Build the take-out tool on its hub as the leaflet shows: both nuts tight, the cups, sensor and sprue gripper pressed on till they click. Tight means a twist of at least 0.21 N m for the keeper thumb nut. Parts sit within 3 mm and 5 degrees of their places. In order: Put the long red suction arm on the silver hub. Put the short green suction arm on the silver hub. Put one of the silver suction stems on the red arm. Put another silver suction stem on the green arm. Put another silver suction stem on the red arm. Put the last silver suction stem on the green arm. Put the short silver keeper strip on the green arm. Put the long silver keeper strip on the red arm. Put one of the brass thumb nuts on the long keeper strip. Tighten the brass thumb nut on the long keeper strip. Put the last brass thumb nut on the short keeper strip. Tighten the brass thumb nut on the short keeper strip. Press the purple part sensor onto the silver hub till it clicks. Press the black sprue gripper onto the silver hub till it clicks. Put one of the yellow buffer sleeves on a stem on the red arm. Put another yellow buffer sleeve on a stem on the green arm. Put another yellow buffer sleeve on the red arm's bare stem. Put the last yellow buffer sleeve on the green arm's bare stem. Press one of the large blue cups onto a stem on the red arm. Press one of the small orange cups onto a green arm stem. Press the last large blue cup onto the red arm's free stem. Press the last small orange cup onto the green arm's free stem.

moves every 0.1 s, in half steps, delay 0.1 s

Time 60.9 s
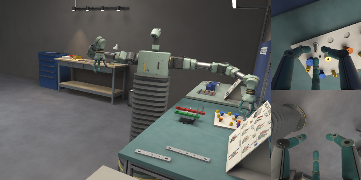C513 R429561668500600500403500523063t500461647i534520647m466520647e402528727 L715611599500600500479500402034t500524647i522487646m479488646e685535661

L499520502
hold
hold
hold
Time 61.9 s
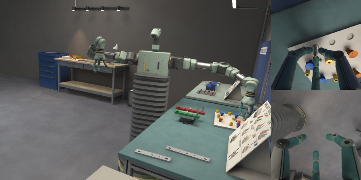C513 R429561668500600500403500523063t500461647i534520647m466520647e402528727 L715615599500600500479500402015t500514647i514492647m486492646e684536659

L500498504t500497499i497502499m503502499
L500482504t500492496i491505495m509505495
L498462504t500488493i485508490m514508491
L492436503t500489494i487507491m513507492
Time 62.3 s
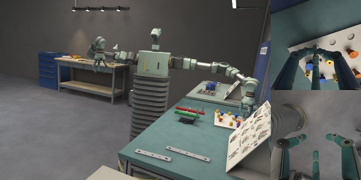C513 R429561668500600500403500523063t500461647i534520647m466520647e402528727 L715615599500600500479500402009t500511646i511494646m489494646e684536659

L479418504t500491495i488507493m511507493
L452408505t500490495i487507492m512507492
L424408508m513508492
L397420512i486508492
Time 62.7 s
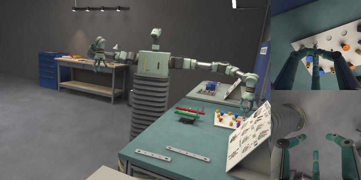C513 R429561668500600500403500523063t500461647i534520647m466520647e402528727 L713606599500600500479500402007t500510646i510494645m490494645e686535664

L378434514
L366452516
L359466517e504502517
L358476516e501504507
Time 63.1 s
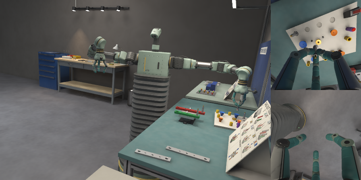C513 R429561668500600500403500523063t500461647i534520647m466520647e402528727 L695594600500600500479500402007t500510646i510494646m490494645e688534671

L355484517e500504496
L355488517e497502486
L355494517e494500473
L355496517
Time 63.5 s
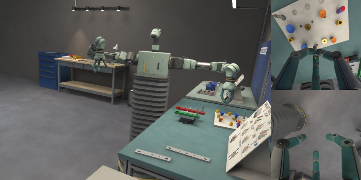C513 R429561668500600500403500523063t500461647i534520647m466520647e402528727 L673591603501600500479500402007t500510646i510494646m490494645e688534671

L355496517
L355498517
L355498517i487507493m513507493
L355498517e473490421
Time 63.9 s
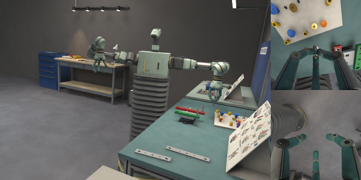C513 R429561668500600500403500523063t500461647i534520647m466520647e402528727 L651591605501600500479500402007t500510646i510494646m490494645e686534665

Re500496500 L355498517e467484411
L355496517
L355498517
L356498516
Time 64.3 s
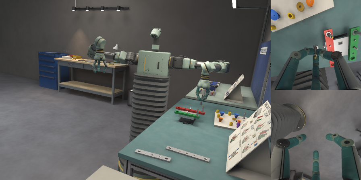C513 R429561668500600500403500523063t500461647i534520647m466520647e402528727 L629591607501600500479500402007t500510646i510494646m490494646e682532652

L358498516t500491495i488506493m512506493
L362498516
L373500516
L393512515e427502412
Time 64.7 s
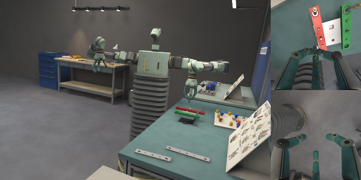C513 R428561668500600500403500523063t500461647i534520647m466520647e402528727 L606591609501600500479500402007t500510646i510494646m490494646e671531634

L420524513
L450528509
L476528505499500502500
L492522503
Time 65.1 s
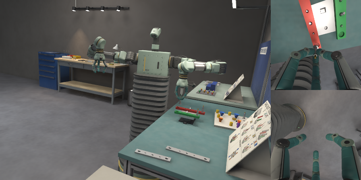C513 R428561668500600500403500523063t500461647i534520647m466520647e402527728 L592594610501600500479501402007t500510646i510494646m490493646e661532622

hold
hold
L502500501
hold
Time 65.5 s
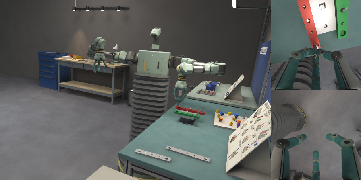C513 R428561668500600500403500523063t500461647i534520647m466520647e402527728 L591596611500600500479500402007t500510646i510494646m490493646e660533621

hold
hold
hold
L504500502
hold
hold
L504498502
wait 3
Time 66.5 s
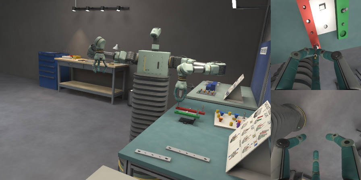C513 R428561668500600500403500523063t500461647i534520647m466520647e402527728 L591597611500600500479500402007t500510646i510494646m490493646e660533622

hold
L502502501
L502506501
L502508501503500499500
L502510501
L502510501
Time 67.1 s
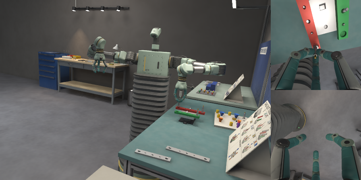C513 R428561668500600500403500523063t500461647i534520647m466520647e402527728 L591598610500600500479500402007t500510646i510494646m490493646e660534622

L502512501
L502512501
L501512503
L501510503
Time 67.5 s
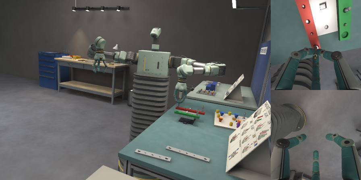C513 R428561668500600500403500523063t500461647i534520647m466520647e402527728 L591600610501600501479501402007t500510646i510494646m490493646e660535621

L501510503
hold
hold
hold
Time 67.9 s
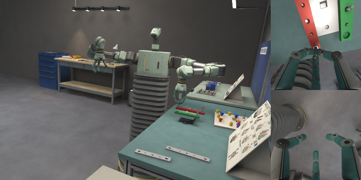C513 R428561668500600500403500523063t500461647i534520647m466520647e402527728 L591602610501600501479501402007t500510646i510494646m490493646e660536621

hold
Lt500494497i490505495m509506495
L502496501t500498499i497502498m503502498
Lt500501500i501500500m499500500
L502492501t500502500i502499500m498499500
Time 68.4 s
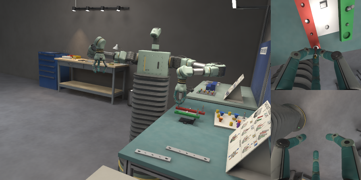C513 R428561668500600500403500523063t500461647i534520647m466520647e402527728 L591602610501600501479501402008t500511646i510494646m489494646e660536621

L502478501t500503500i503498500m498498500
L505460502t500504500i503498500m497498500
L523448503t500511500i508495500m491495500
L547444503t500510500i508495500
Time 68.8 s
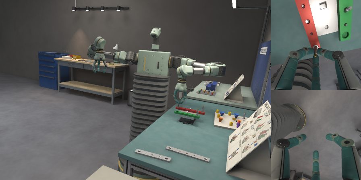C513 R428561668500600500403500523063t500461647i534520647m466520647e402527728 L591599610501600501479501402014t500514646i513492646m487492646e660535621

L582458503t500508500
L611474505m497498501
L633488506
L645496507
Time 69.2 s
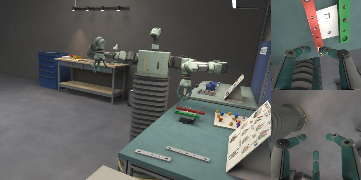C513 R428561668500600500403500523063t500461647i534520647m466520647e402527728 L601592610500600501479501402033t500524646i521488646m479488646e668531630

L648498506
L649498504
L648498506
L648496506e542514614
